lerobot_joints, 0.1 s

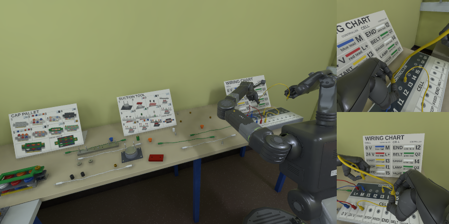R joints 124 78 -90 108 -75 56 -130, 528 -276 993, 4 64 -77, 100 -7 0, 2, tips 17 34 107, 18 56 108, 7 45 63, -10 43 56, -22 42 51. L joints 111 13 -84 70 100 -53 37, 607 -120 941, -26 -45 -85, -87 50 0, 2, tips 18 -33 107, 19 -56 108, 7 -45 63, -10 -43 56, -22 -42 51. Torso joints 140. Base. Camera -379 742 1496, 88 -15 -46, -20 -98 -6
{"right_j1.pos": 124.5, "right_j2.pos": 77.6, "right_j3.pos": -89.8, "right_j4.pos": 108.1, "right_j5.pos": -75.1, "right_j6.pos": 56.1, "right_j7.pos": -130.3, "right_grip.pos": 2, "right_thumb_x.pos": 17.4, "right_thumb_y.pos": 33.7, "right_thumb_z.pos": 106.5, "right_index_x.pos": 18.4, "right_index_y.pos": 56.2, "right_index_z.pos": 108.4, "right_middle_x.pos": 6.5, "right_middle_y.pos": 44.7, "right_middle_z.pos": 62.8, "right_ring_x.pos": -9.9, "right_ring_y.pos": 42.7, "right_ring_z.pos": 56.1, "right_little_x.pos": -21.7, "right_little_y.pos": 41.8, "right_little_z.pos": 50.9, "left_j1.pos": 110.8, "left_j2.pos": 12.6, "left_j3.pos": -83.8, "left_j4.pos": 69.9, "left_j5.pos": 100.2, "left_j6.pos": -53.2, "left_j7.pos": 37.2, "left_grip.pos": 2, "left_thumb_x.pos": 18.1, "left_thumb_y.pos": -33.2, "left_thumb_z.pos": 107.0, "left_index_x.pos": 18.8, "left_index_y.pos": -55.6, "left_index_z.pos": 107.8, "left_middle_x.pos": 6.7, "left_middle_y.pos": -44.6, "left_middle_z.pos": 62.8, "left_ring_x.pos": -10.0, "left_ring_y.pos": -42.6, "left_ring_z.pos": 55.7, "left_little_x.pos": -21.9, "left_little_y.pos": -41.5, "left_little_z.pos": 50.9, "t1.pos": 140.5, "forward.pos": 0.0, "left.pos": 0.0, "turn_left.pos": 0.0}

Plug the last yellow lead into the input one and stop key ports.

{"right_j1.pos": 121.2, "right_j2.pos": 79.8, "right_j3.pos": -90.3, "right_j4.pos": 105.3, "right_j5.pos": -73.2, "right_j6.pos": 54.2, "right_j7.pos": -136.7, "right_grip.pos": 1, "right_thumb_x.pos": 17.0, "right_thumb_y.pos": 36.7, "right_thumb_z.pos": 104.5, "right_index_x.pos": 19.4, "right_index_y.pos": 50.0, "right_index_z.pos": 104.5, "right_middle_x.pos": 6.5, "right_middle_y.pos": 44.7, "right_middle_z.pos": 62.7, "right_ring_x.pos": -10.0, "right_ring_y.pos": 43.0, "right_ring_z.pos": 55.9, "right_little_x.pos": -21.3, "right_little_y.pos": 41.8, "right_little_z.pos": 50.8, "left_j1.pos": 107.3, "left_j2.pos": 13.5, "left_j3.pos": -85.4, "left_j4.pos": 72.1, "left_j5.pos": 97.3, "left_j6.pos": -49.5, "left_j7.pos": 37.8, "left_grip.pos": 0, "left_thumb_x.pos": 18.0, "left_thumb_y.pos": -35.5, "left_thumb_z.pos": 105.6, "left_index_x.pos": 19.6, "left_index_y.pos": -49.9, "left_index_z.pos": 104.7, "left_middle_x.pos": 6.8, "left_middle_y.pos": -44.6, "left_middle_z.pos": 62.8, "left_ring_x.pos": -10.2, "left_ring_y.pos": -42.1, "left_ring_z.pos": 56.1, "left_little_x.pos": -21.2, "left_little_y.pos": -40.7, "left_little_z.pos": 51.6, "t1.pos": 139.6, "forward.pos": 0.0, "left.pos": -0.1, "turn_left.pos": 0.0}
